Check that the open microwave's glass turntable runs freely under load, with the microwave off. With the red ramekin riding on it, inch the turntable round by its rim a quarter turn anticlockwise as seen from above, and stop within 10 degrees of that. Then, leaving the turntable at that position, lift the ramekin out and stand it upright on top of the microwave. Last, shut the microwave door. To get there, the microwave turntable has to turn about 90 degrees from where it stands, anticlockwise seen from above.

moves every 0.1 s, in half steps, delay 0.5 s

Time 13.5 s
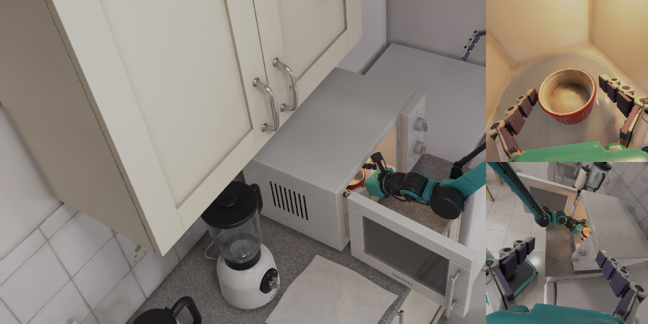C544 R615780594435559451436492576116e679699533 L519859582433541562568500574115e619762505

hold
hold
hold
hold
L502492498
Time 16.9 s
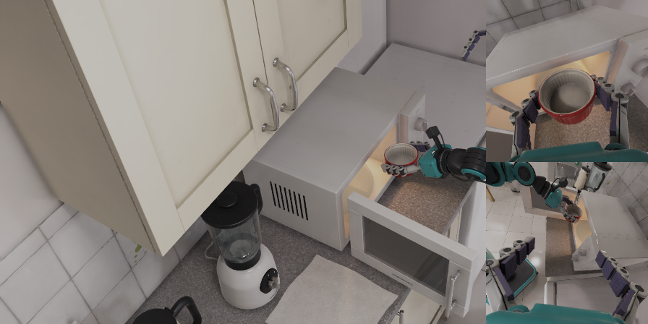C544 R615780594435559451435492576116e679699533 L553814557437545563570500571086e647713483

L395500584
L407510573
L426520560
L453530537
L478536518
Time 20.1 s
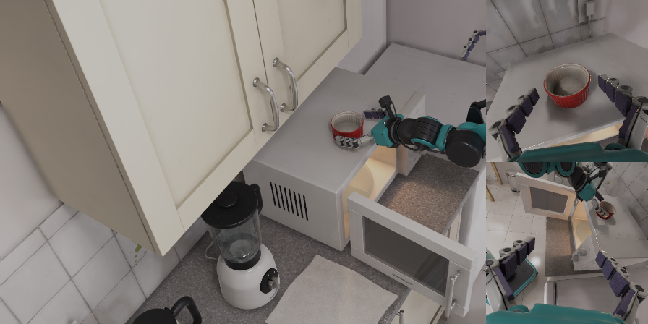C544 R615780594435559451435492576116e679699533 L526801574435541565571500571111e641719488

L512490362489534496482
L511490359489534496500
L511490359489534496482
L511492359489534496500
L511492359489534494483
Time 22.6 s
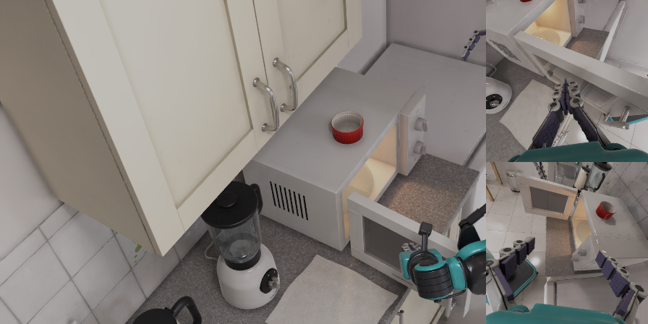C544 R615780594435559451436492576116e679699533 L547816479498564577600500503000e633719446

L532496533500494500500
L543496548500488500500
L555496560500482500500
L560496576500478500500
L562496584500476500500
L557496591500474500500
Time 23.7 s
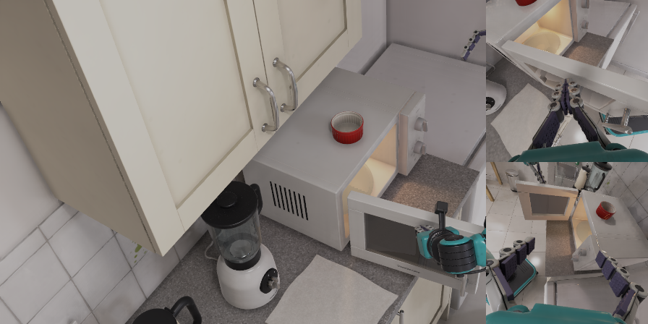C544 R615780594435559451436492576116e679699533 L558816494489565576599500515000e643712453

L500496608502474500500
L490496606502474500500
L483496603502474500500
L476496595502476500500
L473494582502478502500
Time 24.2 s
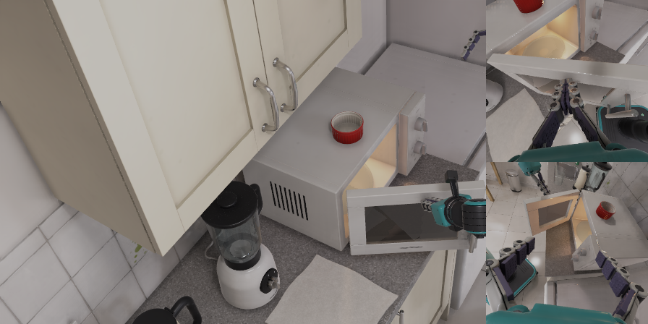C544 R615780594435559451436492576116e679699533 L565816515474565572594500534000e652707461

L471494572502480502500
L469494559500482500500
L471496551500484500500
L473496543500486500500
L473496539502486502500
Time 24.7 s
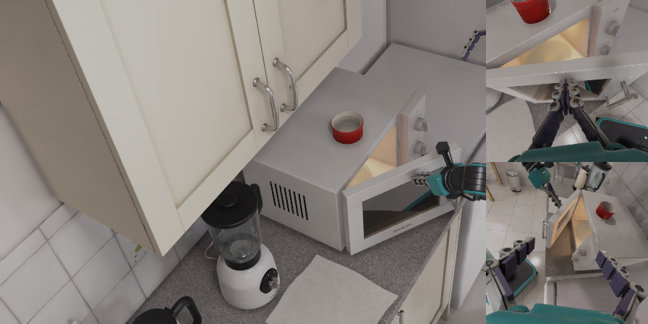C544 R615780594435559451436492576116e679699533 L562816537462565566586500550000e653707470

L477496532502488502500
L478496528502490500500
L481496523500492500500
L481496521500492500500
L484496517500492500500
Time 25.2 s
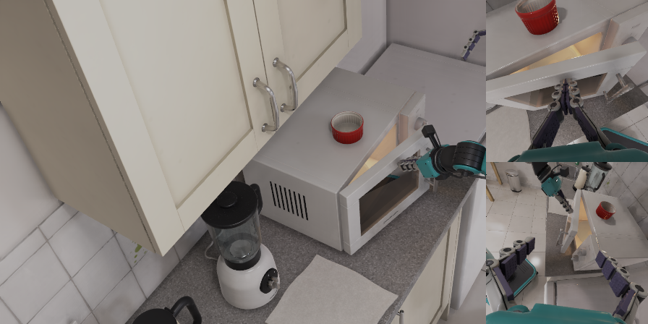C544 R615780594435559451436492576116e679699533 L555816549454565561579500561000e652709477

L487496514
hold
hold
hold
L508494491
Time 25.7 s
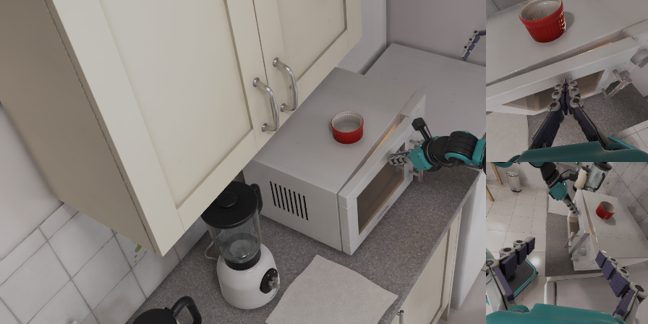C544 R615780594435559451436492576116e679699533 L550816555449564557575500566000e650711480

L518490481500498500514
L534480462500498500509
L550468445500500502540
L566450430500500502540
L574438421500500500540
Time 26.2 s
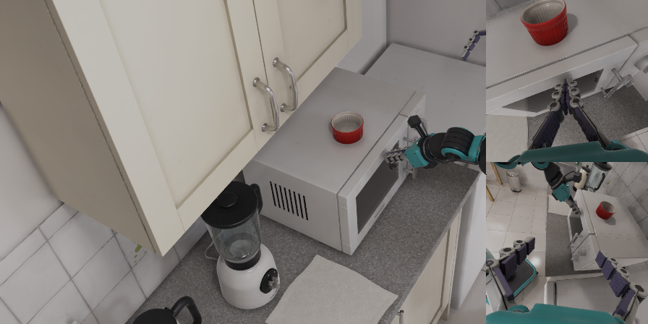C544 R615780594435559451436492576116e679699533 L548816557448564556573500568000e649712481

L571434423500500500540
L563438431500500500540
L548452447500500500540
L532466462500500500540
L519480479502500500530
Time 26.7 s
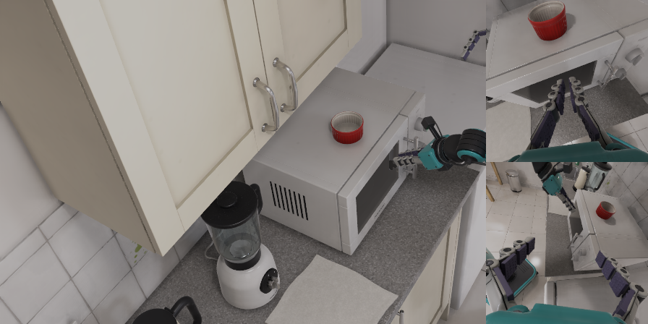C544 R615780594435559451435492576116e679699533 L557810548447564556573500569018e656707476

hold
hold
hold
hold
hold
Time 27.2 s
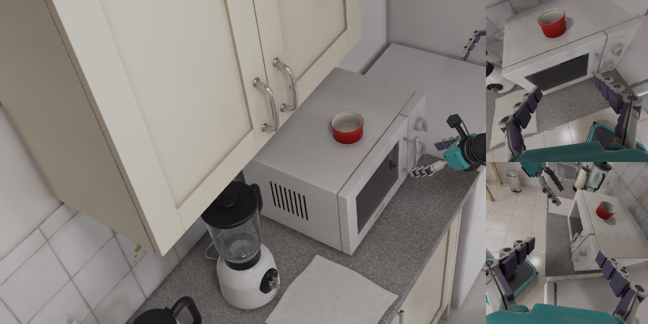C544 R615780594435559451435492576116e679699533 L568800537448565555573500569105e673700465

hold
hold
hold
hold
hold
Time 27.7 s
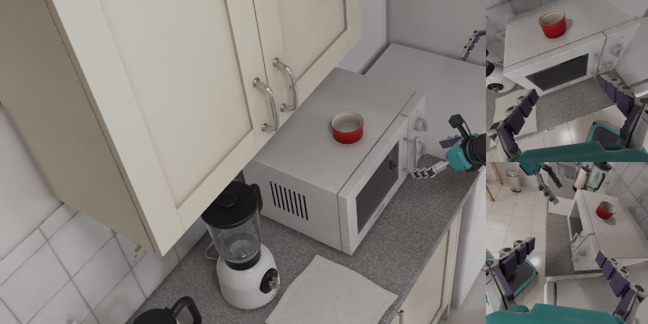C544 R615780594435559451435492576116e679699533 L568800537447564556573500569116e675700464

hold
hold
hold
hold
hold
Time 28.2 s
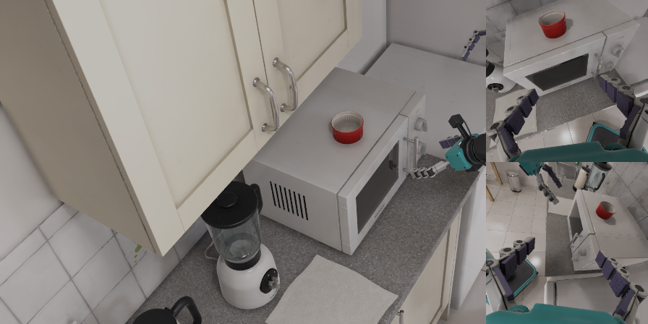C544 R615780594435559451436492576116e679699533 L568800536447564556573500569116e675700464

done
